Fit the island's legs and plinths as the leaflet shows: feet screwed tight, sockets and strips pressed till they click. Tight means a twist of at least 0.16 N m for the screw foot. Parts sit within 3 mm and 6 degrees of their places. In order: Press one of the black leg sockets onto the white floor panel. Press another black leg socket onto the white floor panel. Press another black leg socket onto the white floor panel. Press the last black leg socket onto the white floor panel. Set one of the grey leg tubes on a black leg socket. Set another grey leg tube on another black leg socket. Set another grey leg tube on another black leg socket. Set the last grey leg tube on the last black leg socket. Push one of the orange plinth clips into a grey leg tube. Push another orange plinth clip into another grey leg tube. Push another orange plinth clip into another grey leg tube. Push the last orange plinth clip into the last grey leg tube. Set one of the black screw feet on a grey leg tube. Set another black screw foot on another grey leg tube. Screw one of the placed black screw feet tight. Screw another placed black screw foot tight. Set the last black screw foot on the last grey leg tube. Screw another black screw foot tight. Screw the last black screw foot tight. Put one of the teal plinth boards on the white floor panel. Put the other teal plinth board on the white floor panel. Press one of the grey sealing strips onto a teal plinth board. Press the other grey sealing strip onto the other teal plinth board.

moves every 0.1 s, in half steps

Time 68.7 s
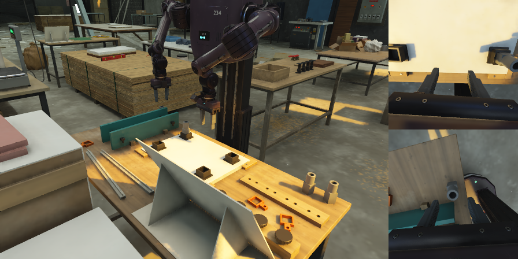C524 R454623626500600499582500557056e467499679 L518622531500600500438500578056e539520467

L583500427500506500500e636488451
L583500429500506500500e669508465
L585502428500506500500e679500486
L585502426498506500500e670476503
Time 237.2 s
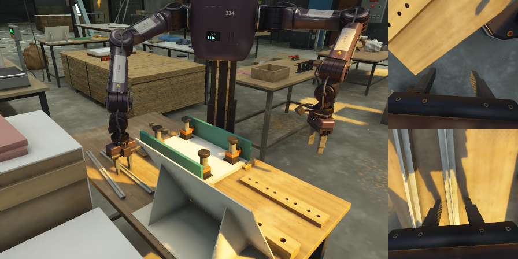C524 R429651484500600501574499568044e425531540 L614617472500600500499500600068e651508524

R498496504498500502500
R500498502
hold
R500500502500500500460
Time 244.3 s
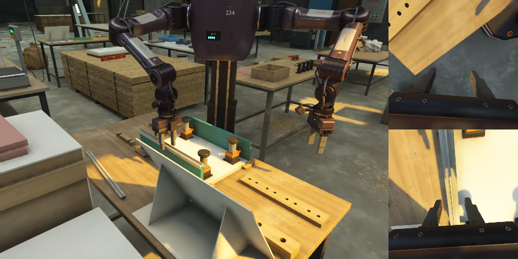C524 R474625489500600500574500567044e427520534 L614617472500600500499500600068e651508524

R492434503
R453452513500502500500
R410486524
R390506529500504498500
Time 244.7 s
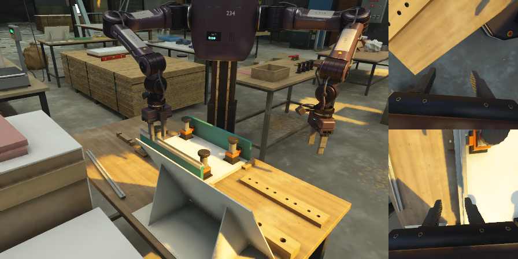C524 R461617492500600500575500566044e420514540 L614617472500600500499500600068e651508524

R390508529
R392514529500504500500e464492554
R396520527
R396524525500504500500
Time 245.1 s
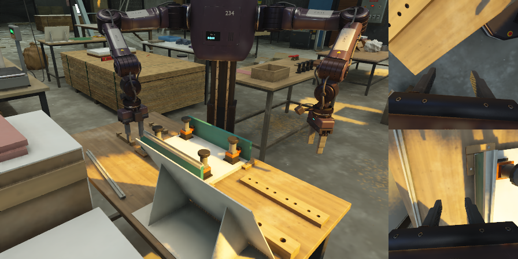C524 R438621498501600500577500564044e411513554 L614617472500600500499500600068e651508524

R396528527
R396530527500504502500
R398532527500504502500e493502520
R398532525500504500500
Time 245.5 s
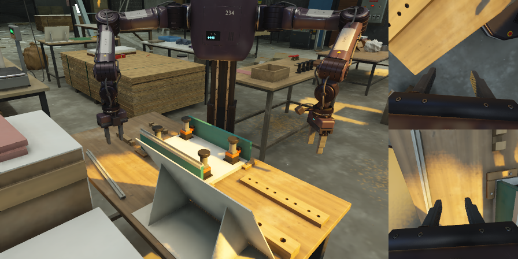C524 R415628503500600500579500562044e407514562 L614616472500600500499500600068e651508524

R398532523
R398534527498504500500
R402530526
R416524522500502502500
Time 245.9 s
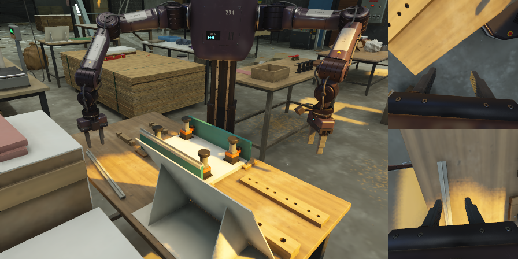C524 R393635509501600500580499560044e407517565 L614617472500600500499500600068e651508523

R437518518500502502500
R465510510
hold
R502498502
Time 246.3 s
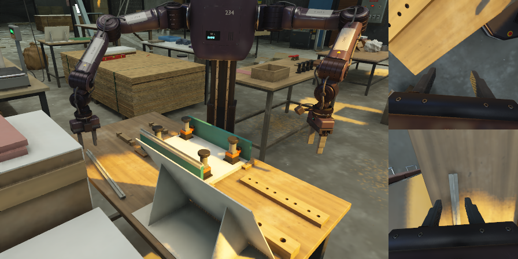C524 R386637510500600500581500559044e408519564 L614617472500600500499500600068e651508523

hold
hold
hold
R502498500
R504498500
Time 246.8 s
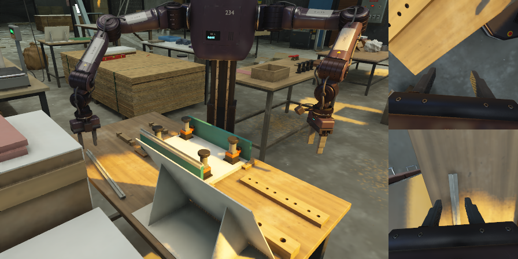C524 R386637510500600500581500559044e408519564 L614617472500600500499500600068e651508523

hold
hold
hold
R530502464
R559506428
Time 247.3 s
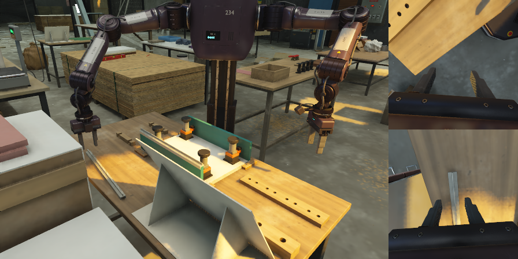C524 R388637507500600500581500559044e408519562 L613616472500600500499500600068e651508523

R570508410e542518419
R570510412
R568514414
R561524426
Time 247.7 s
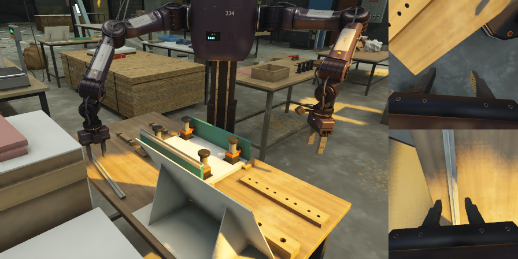C524 R403640487500600500581500559044e418524545 L614617472500600500499500600068e651508524

R539546455
R517562483
R504544498
hold
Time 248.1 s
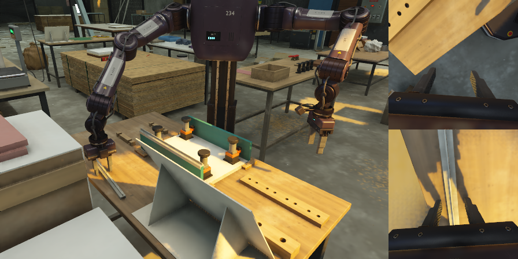C524 R409651480500600500581500559044e430535536 L614617472500600500499500600068e651508524

R498498504
hold
hold
hold
hold
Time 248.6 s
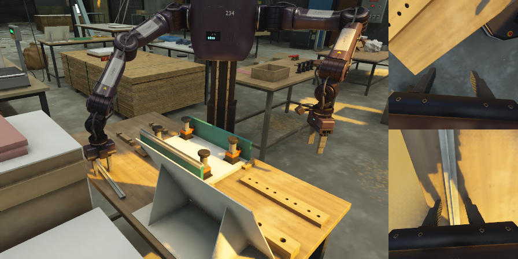C524 R409651480500600500581500559044e430535537 L614617472500600500499500600068e651508524

hold
R500496506
hold
hold
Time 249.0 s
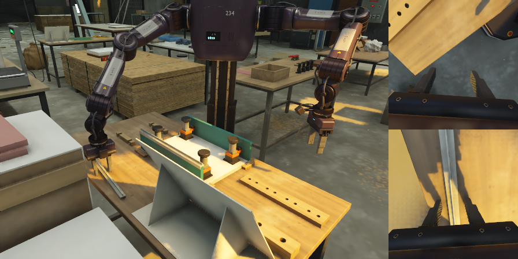C524 R409651481500600500581500559044e430534537 L614617472500600500499500600068e651508524

R502498502
R502498502500500500460
R502498504500500500460
R502498504500500500460
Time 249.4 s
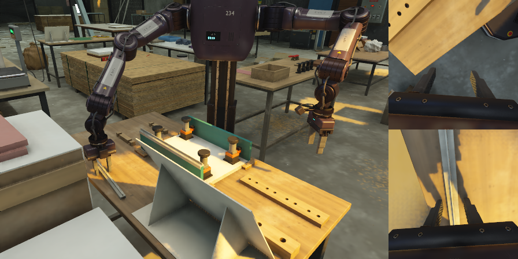C524 R409651480500600500581500559033e430534537 L614617472500600500499500600068e651508524

R500498504500500500460
hold
hold
R502480504
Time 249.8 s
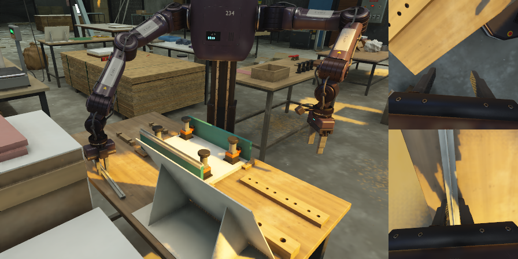C524 R409651481500600500581500559020e430535537 L614617472500600500499500600068e651508524

R502448504
R515432517
R543436543
R564440558500498498500
